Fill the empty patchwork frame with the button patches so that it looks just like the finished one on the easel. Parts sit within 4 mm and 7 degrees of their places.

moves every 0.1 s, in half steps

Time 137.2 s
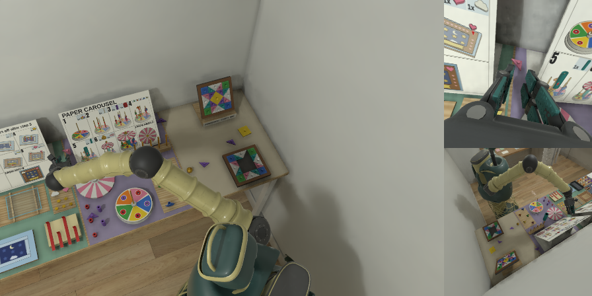C559 R353891460481564574597499526025e462786405

R482524551500504500500e483540521
R484520550500504500500
R486518544501504502500
R491516542501504502500
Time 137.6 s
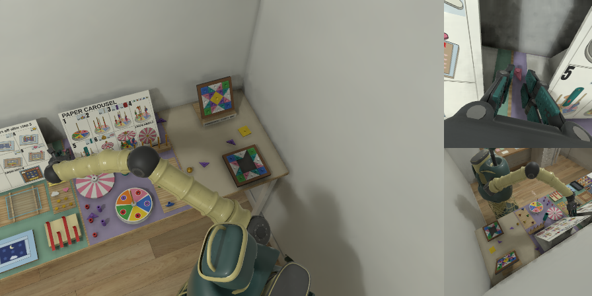C559 R349896470483565574597499523025e459794411

R493514537
R492510530500502500500
R495508522500502500500
R497506512
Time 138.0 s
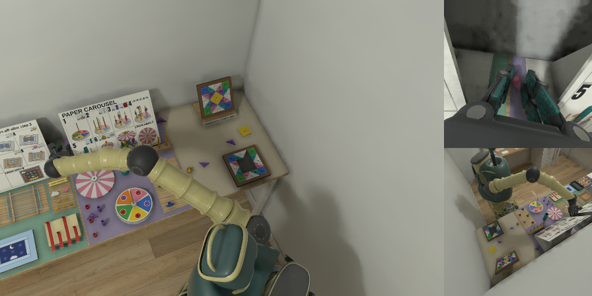C559 R348899478485565575598500520025e458800415

hold
hold
hold
R499504507
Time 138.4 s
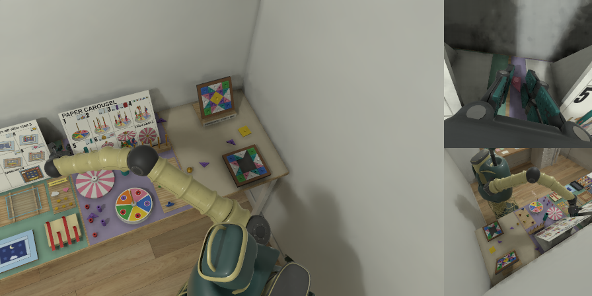C559 R347899478485565575598500520025e458800415

R496508515
R495512518
R496514515
R496510515
